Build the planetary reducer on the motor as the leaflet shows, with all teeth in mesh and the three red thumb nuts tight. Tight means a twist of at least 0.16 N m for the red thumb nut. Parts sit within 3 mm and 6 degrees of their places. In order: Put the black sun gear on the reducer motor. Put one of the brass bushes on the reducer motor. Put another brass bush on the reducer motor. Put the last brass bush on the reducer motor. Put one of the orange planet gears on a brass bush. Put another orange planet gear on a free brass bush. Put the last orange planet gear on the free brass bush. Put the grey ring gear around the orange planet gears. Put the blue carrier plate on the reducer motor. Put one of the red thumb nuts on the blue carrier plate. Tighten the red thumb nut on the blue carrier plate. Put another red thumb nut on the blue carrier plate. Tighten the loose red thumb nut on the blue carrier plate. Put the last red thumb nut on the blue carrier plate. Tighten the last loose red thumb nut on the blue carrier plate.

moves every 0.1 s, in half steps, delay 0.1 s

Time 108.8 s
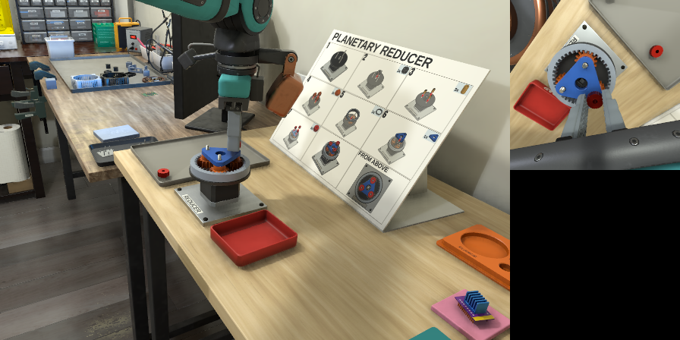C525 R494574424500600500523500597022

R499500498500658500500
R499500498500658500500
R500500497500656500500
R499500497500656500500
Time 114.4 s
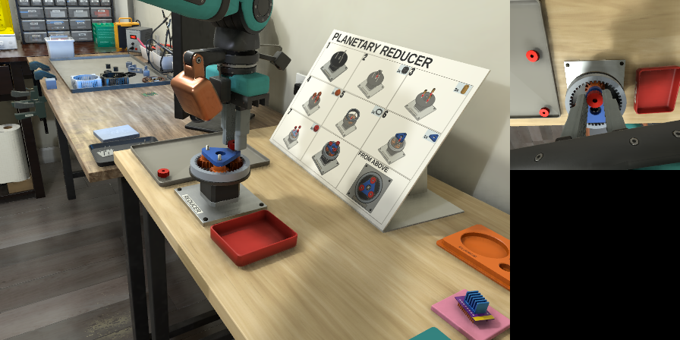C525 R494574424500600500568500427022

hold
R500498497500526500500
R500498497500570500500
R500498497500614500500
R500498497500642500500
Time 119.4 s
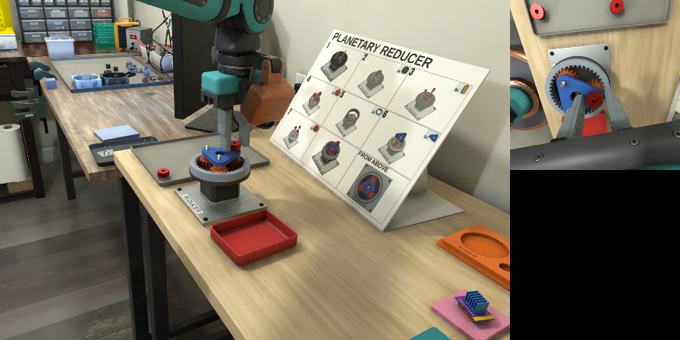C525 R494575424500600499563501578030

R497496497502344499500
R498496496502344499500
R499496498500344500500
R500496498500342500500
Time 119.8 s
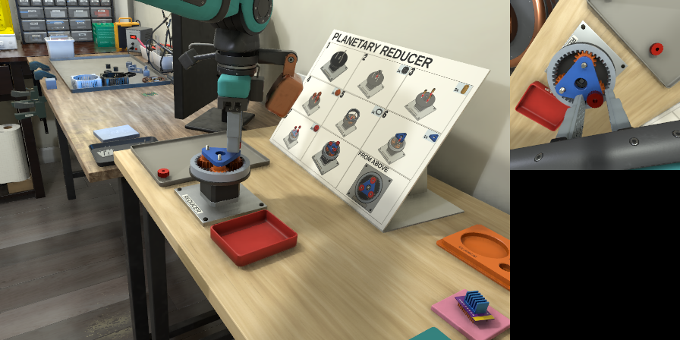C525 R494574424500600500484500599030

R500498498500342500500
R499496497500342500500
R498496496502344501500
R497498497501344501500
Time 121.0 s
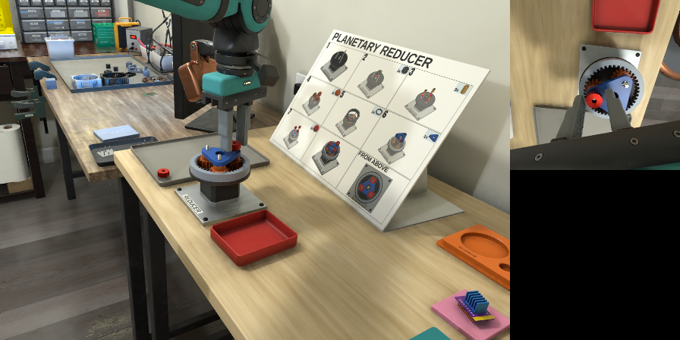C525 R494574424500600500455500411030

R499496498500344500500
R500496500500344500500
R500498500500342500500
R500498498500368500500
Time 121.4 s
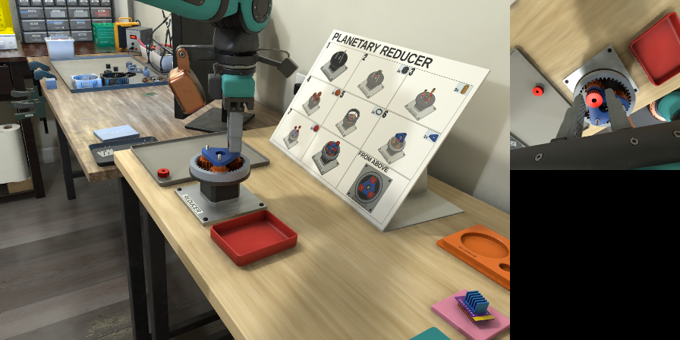C525 R494574424500600500536500407030

R501498498500412500500
hold
hold
hold
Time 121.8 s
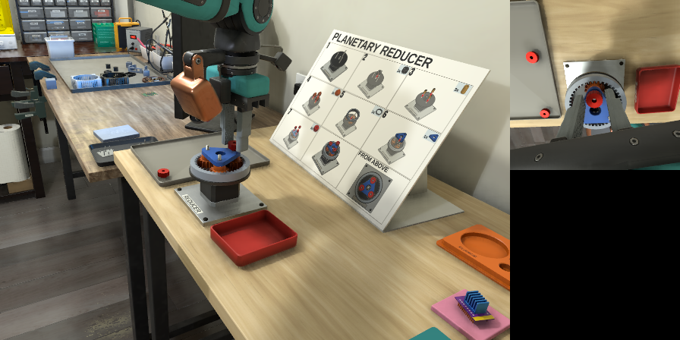C525 R494574424500600500568500427030

hold
hold
R497498497500500500470
hold
hold
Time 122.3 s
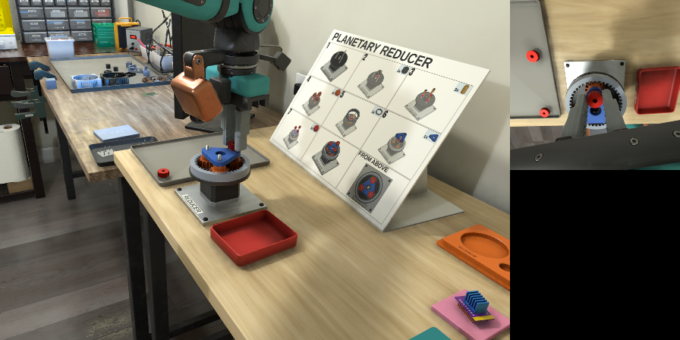C525 R494574424500600500568500427022

hold
R498498496500526500500
R498498496500570500500
R500498497500614500500
R500498497500642500500
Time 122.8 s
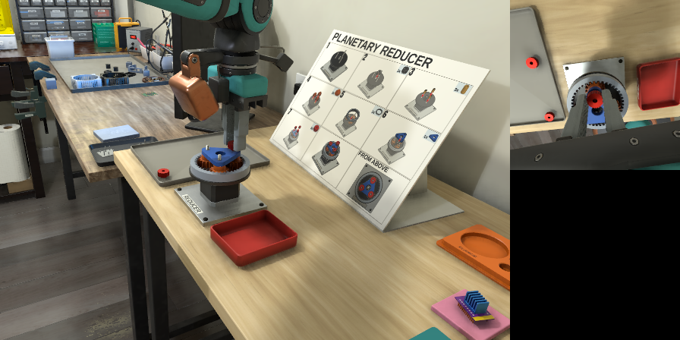C525 R494574424500600500547500412022

R499498497499652502500
R499498498500656500500
R498498498500656500500
R500498498500656500500
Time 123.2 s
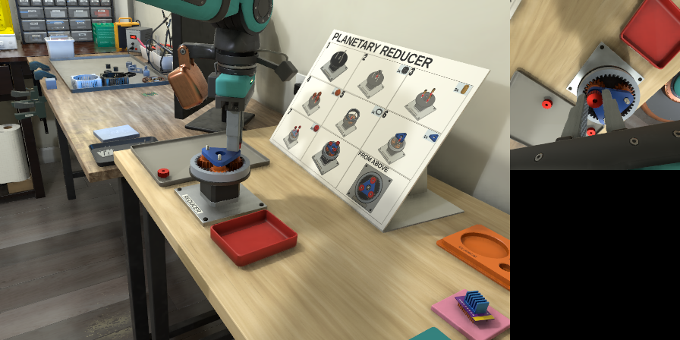C525 R494574424500600500467500405022

R499498498500656500500
R499498498500656500500
R499498499500656500500
R498498499500656500500
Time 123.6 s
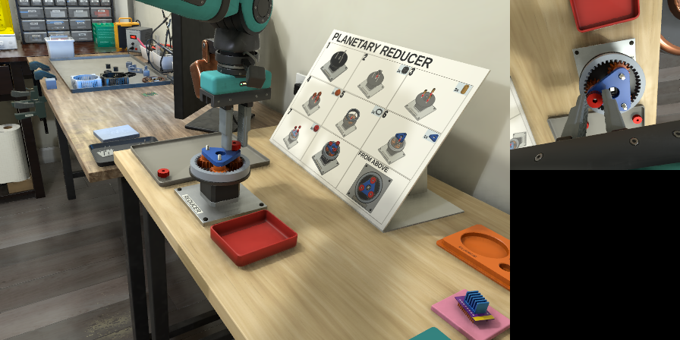C525 R494574424500600500408500461022

R499498497500656500500
R500498498500658500500
R500498498500658500500
R500498498500658500500
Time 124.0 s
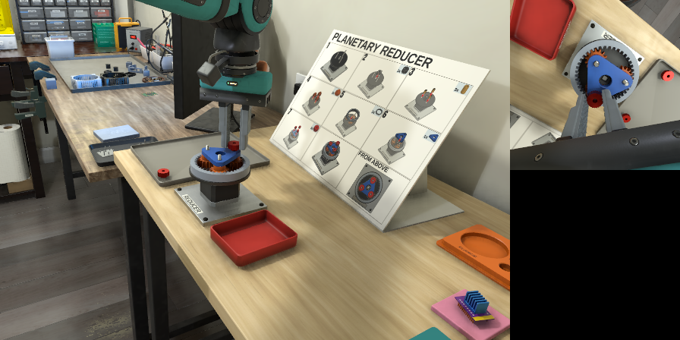C525 R494574424500600500409500542022

R501498497500656500500
R500498497500656500500
R500498497500656500500
R501498498500656500500
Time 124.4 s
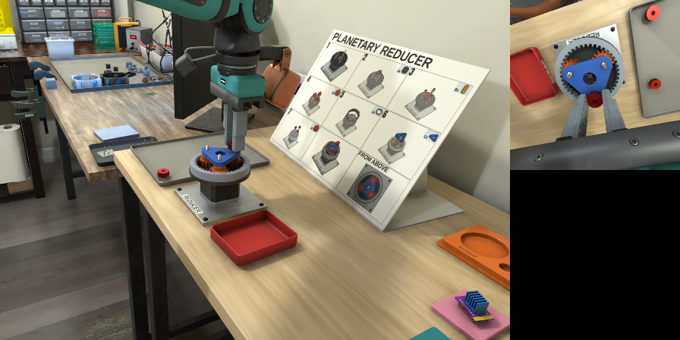C525 R494574424500600500471500596022

R501498498500656500500
R500498498500656498500
R502498498500658498500
R501498497499658498500
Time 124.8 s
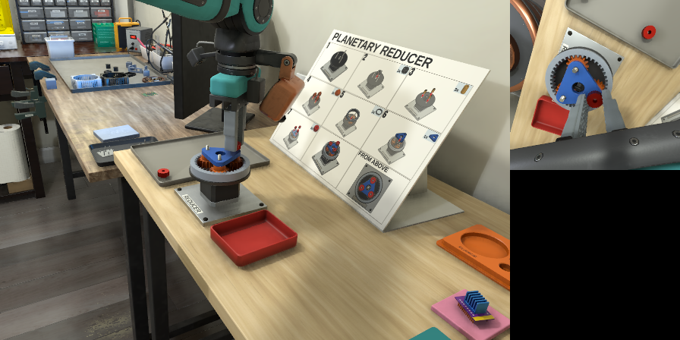C525 R494574424500600500551500586022

R501498497500658500500
R500498497500656500500
R500498497500656500500
R499498497500656500500
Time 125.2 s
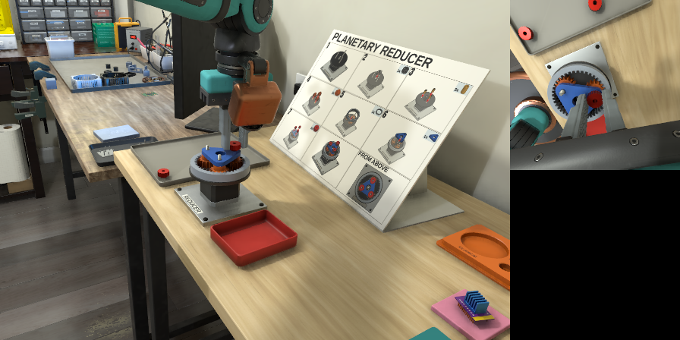C525 R494574424500600500598500519022

R500498498500632500500
R500498498500588500500
hold
hold
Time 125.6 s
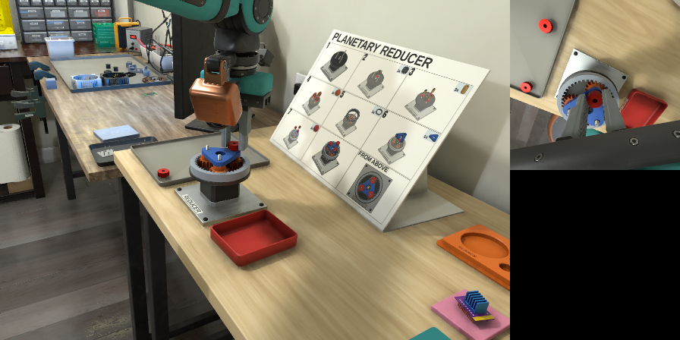C525 R494574424500600500593500463022

hold
hold
hold
R499498498500500500515
R499498498500500500509
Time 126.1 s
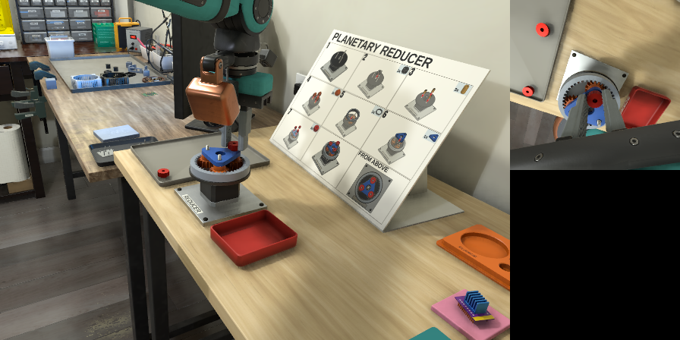C525 R494575424500600500592500461023

hold
hold
hold
hold
R499498498500474500500
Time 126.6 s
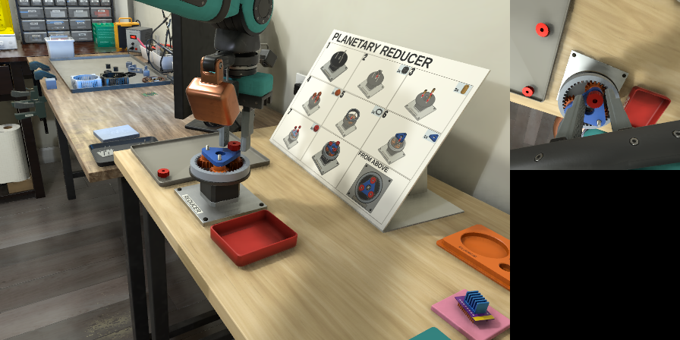C525 R494575424500600500592500461031

R499498498500430500500
R499498498500386500500
R499496496500360500500
R499496496500348500500
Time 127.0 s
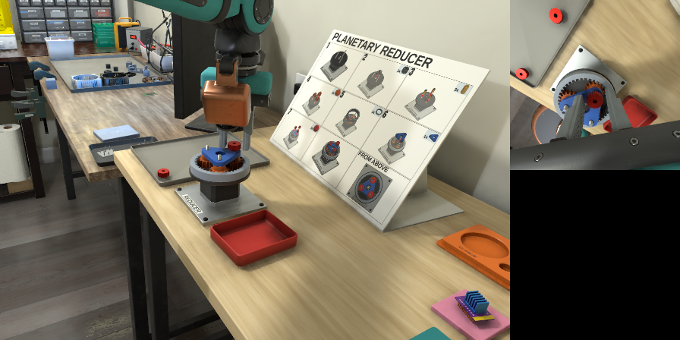C525 R494575424500600500600500506031

R498498496500346500500
R499498498501344498500
R498500499501344498500
R498498499501342498500
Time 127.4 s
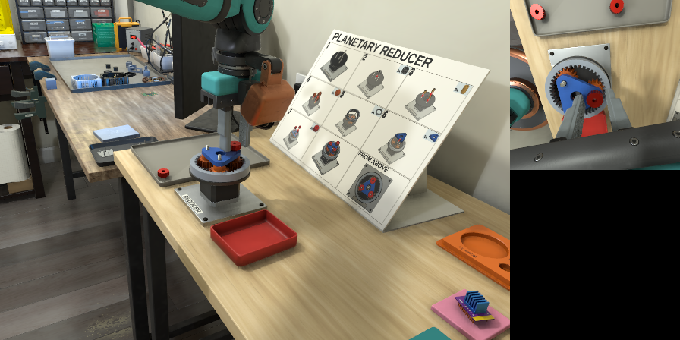C525 R494575424500600500563500578031

R499498498500344500500
R499498498500344500500
R499498498500344500500
R498498498500344500500
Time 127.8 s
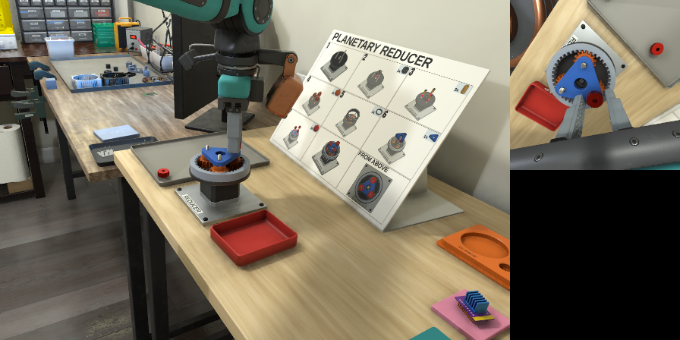C525 R494575424500600500484500599031

R498496498502342500500
R499496497502344501500
R499496497502344501500
R500496497500344500500
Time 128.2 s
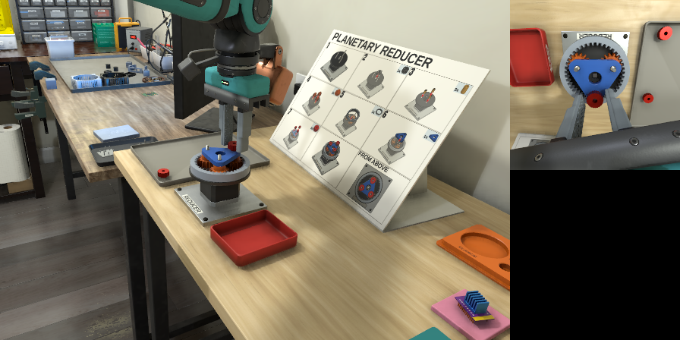C525 R494575424500600500416500554031

R501496497500344500500
R499496498500342500500
R500498498500344500500
R498498498500344500500
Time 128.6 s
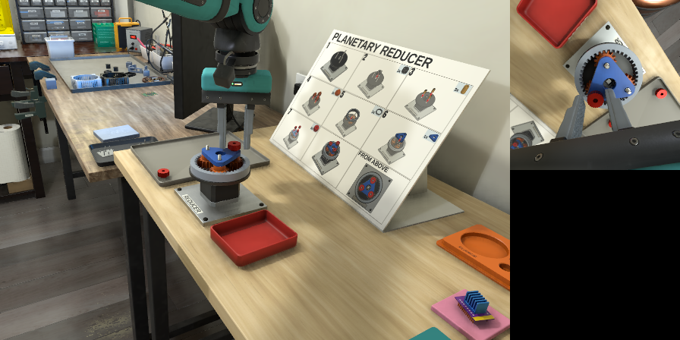C525 R494574424500600500403500474031

R499498498500344500500
R499498497500344500500
R500498497500342500500
R499498498500344500500
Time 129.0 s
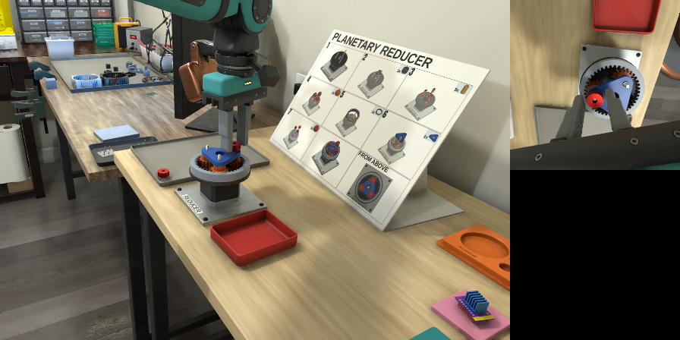C525 R494575424500600500455500411031

R499498498500344500500
R500498500498344501500
R500498498498344500500
R500498500500368500500
